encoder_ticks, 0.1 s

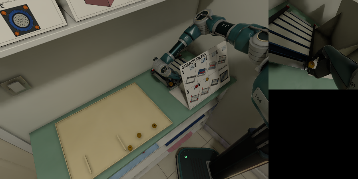R joints 65 73 -103 101 -99 93 10, 304 -412 910, 0 0 -100, -93 -37 0, 16, tips 16 26 125, 15 69 125, 6 45 70, -10 41 62, -21 41 56. Torso joints 842. Base. Camera 479 275 1649, 8 -65 -76, -100 -5 -7
2793,2881,878,3197,923,3103,2162,16,16,26,125,15,69,125,6,45,70,-10,41,62,-21,41,56,842,0,0,2048

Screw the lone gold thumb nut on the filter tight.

2793,2881,878,3197,923,3103,2162,14,2,29,125,28,66,125,6,45,69,-10,41,62,-21,41,56,842,0,0,2048
